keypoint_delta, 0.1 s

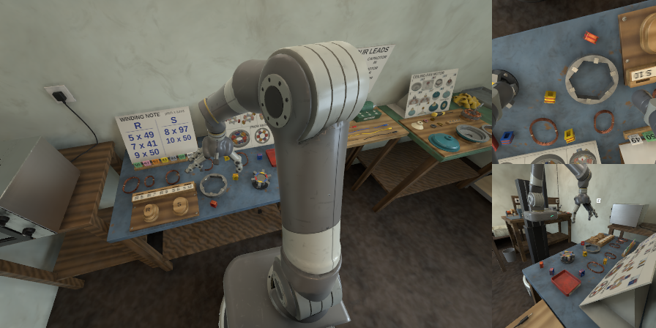R -110 612 489, -5 100 -3, -100 -5 2, 129, tips 0 -78 176, 30 125 157, 0 75 178, -30 125 157. Base. Camera 870, 0 77 64, 100 0 0

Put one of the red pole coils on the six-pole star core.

R487549491477503484510498512t500506500i500500501m500488500r500500501
